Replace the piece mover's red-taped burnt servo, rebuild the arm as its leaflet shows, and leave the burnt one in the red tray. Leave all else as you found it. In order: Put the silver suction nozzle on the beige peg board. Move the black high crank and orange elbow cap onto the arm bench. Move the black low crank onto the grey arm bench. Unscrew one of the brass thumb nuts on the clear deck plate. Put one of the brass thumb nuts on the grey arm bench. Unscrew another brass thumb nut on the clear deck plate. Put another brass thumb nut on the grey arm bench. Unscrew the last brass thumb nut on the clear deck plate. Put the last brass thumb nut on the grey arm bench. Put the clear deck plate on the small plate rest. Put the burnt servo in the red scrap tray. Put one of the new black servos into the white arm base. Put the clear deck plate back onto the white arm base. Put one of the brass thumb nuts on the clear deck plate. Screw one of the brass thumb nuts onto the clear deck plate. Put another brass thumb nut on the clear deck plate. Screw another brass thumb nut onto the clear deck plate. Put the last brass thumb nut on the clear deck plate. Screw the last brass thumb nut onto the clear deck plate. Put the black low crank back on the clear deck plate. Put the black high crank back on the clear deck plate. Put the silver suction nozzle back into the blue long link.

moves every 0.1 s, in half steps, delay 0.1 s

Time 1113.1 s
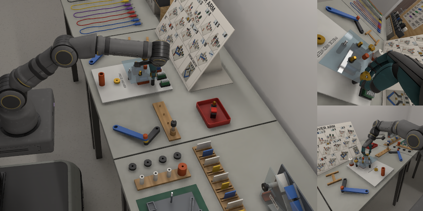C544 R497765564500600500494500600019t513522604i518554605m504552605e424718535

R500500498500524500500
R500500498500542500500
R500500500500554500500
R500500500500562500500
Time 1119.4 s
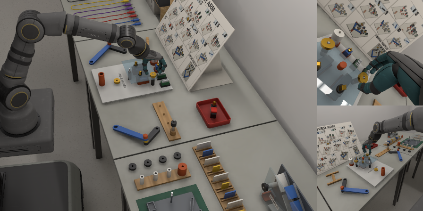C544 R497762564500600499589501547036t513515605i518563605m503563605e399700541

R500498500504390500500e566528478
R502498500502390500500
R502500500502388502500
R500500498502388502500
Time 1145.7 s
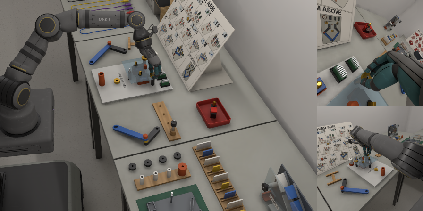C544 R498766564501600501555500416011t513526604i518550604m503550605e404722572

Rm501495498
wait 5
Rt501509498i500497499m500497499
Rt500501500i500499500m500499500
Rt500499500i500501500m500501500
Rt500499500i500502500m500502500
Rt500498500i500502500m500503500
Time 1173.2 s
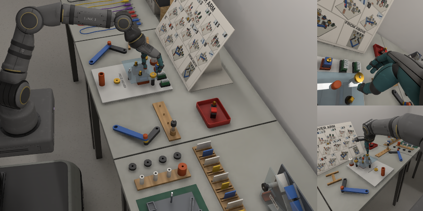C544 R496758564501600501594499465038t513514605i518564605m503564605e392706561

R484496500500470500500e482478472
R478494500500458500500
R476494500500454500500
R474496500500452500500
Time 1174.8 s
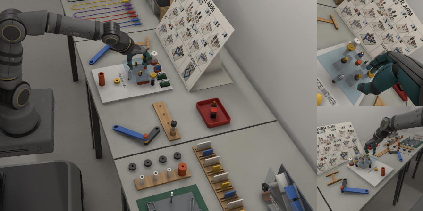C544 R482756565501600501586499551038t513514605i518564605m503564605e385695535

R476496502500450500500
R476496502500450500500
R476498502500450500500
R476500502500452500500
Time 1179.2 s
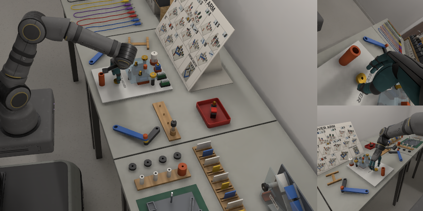C544 R462772566501600500467500594038t513514605i518564605m503564605e399701543

R502512502
R502512500
R502512500
R500512498
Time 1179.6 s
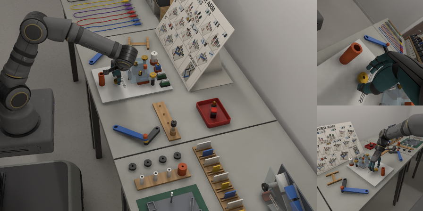C544 R463774566500600500467500594038t513514605i518564605m503564605e401702544

R500510498
hold
hold
hold
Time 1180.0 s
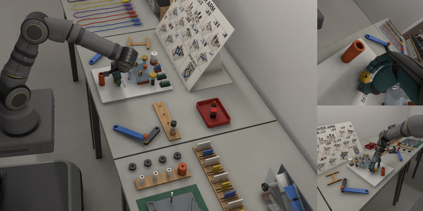C544 R463776566500600500467500594038t513514605i518564605m503564605e401703544

Rt500505500i500497500m501497500
Rt500507500i500495500m501496500
Rm500496500
Rt500506500i500495500m500496500
Rt500506500i500495500m500496501
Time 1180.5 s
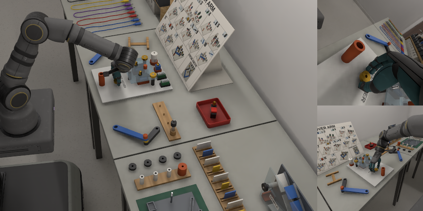C544 R463776566500600500467500594029t513518605i518559605m503560605e401702544

R500500500500500500500i500495500m500496501
Rt500506499i500495500m500495500
Rt500506500i500495500m500494500
Rt500501500i500499500m500494500
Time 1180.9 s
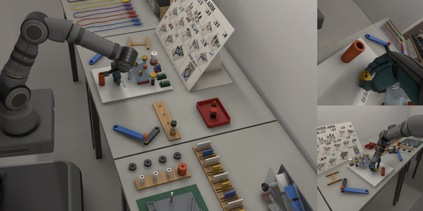C544 R463776566500600500467500594021t513521605i518555606m504555605e401702544

Rm500495500
hold
Rt501510498i500493499m500498499
Rt501517496i500489497m500497498
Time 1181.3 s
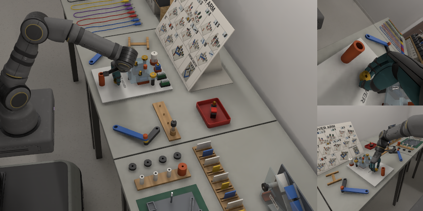C544 R462776566500600500467500594020t513521605i518555606m503552606e401702544

Rt502521494i499487496m500495497
Rt501518495i499488496
hold
Rt502518494
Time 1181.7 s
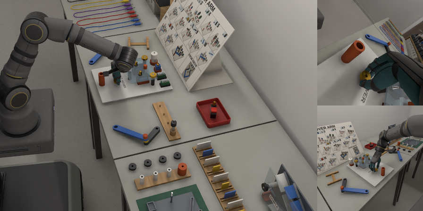C544 R462776566500600500467500594018t512523605i518554606m503551605e401702544

Rt502519494i500487496
hold
hold
R500498500
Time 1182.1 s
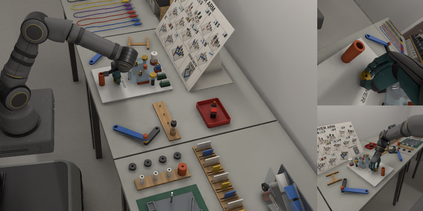C544 R463776566500600500467500594017t512523605i519554606m503551605e401702544

R500494500
R500490500
R502488500
R502490500
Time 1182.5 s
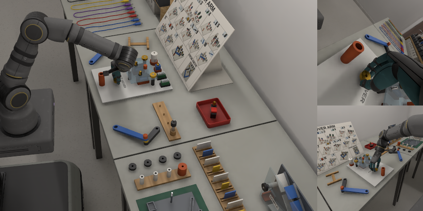C544 R462775566500600500467500594018t512523605i519554606m503551605e401702544

hold
hold
hold
R500484498
R500470500
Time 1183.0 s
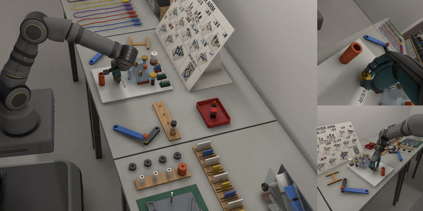C544 R463774566500600500467500594018t512523605i519554606m503551605e401702544

R500458500
R502454500
R508452502t504519494i498487495
R512452504
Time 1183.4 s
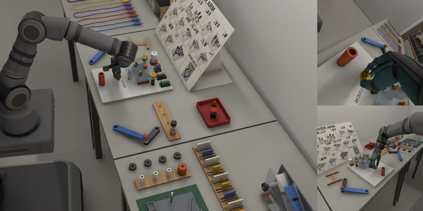C544 R463769566500600500467500594018t512523605i519554606m503551605e399701543

R514454504e504502508
R514456506
R522464508
R532474510
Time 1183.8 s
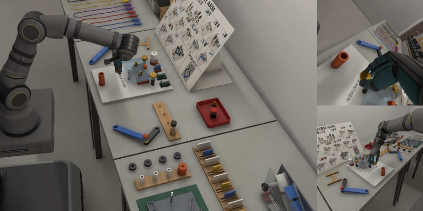C544 R465762567500600500467500594018t514523605i517555606m503551605e400702544

R540482512
R542488514t501518495
R536492514
R530496510
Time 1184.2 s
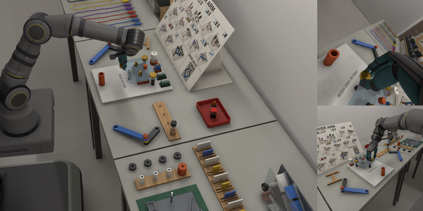C544 R470759569500600500467500594018t514523605i517555606m503551605e405705546

R524500508
R520500506
R514502504
R508500502
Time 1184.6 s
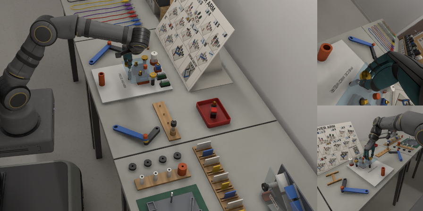C544 R474758571500600500467500594018t513523605i517554605m503551605e408707546

Rt501519494m501496499
hold
hold
R500502498
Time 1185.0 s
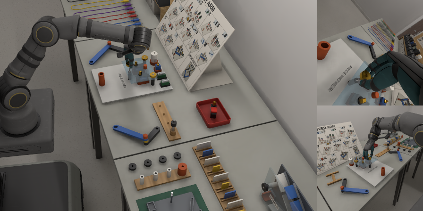C544 R475759571500600500467500594018t513523605i517554605m504552605e409707547

R502506498
R502510498
R502514498
R502514498
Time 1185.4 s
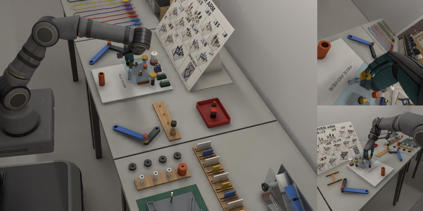C544 R475760571500600500467500594018t512523605i517554605m504552605e409708547

R500512498
R500510498
R500508498
R500508498
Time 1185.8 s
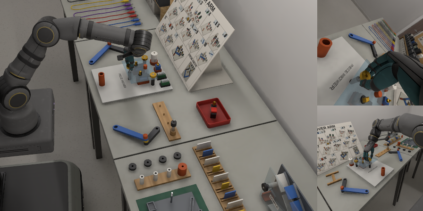C544 R475761571500600500467500594018t512523605i517554605m504552605e409708547

R500508498
R500508498
R500508498
R500498498
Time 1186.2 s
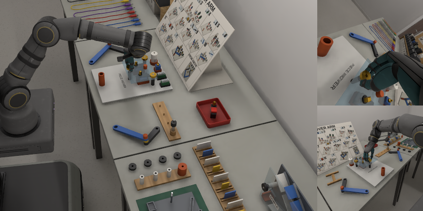C544 R475763571500600500467500594018t512523605i517554605m504552605e409708547

hold
hold
hold
hold
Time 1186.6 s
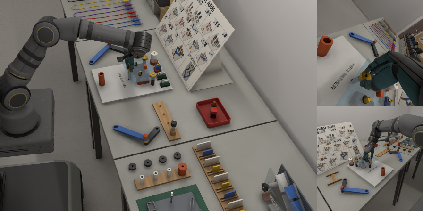C544 R475763571500600500467500594018t512523605i517554605m504552606e409708547

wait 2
R502500498
hold
R502502500
hold
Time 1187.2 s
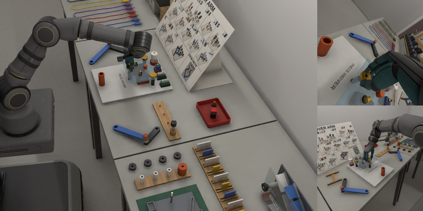C544 R475763571500600500467500594018t512523605i517555605m504552606e409708547

R502504500
R502504500
R500506500
R500506500
